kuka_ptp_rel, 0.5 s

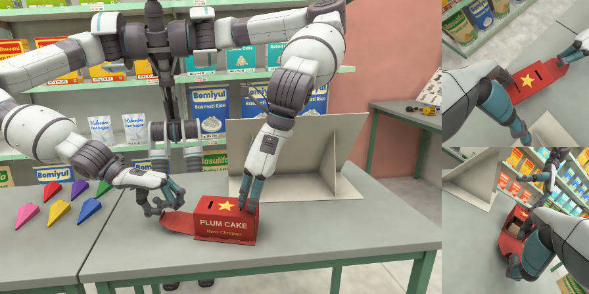R joints 93 41 -107 103 98 -10 -31, 623 46 37, 10 34 -93, 25 90 36, 22, tips 24 29 133, 25 88 135, 9 54 93. L joints 117 55 -116 94 108 -59 15, 657 280 138, -57 -7 -82, -77 38 51, 119, tips 21 14 152, 30 -130 153, 6 -130 155. Torso joints 502. Base. Camera 1286 174 463, -94 4 -34, 7 100 -6

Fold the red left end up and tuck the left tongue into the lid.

R: PTP_REL {A1 -0.01, A2 -0.18, A3 0.02, A4 -0.14, A5 -0.08, A6 0.00, A7 0.13}
L: SET_middle({middle_x 0.1, middle_y -1.6, middle_z 0.4})
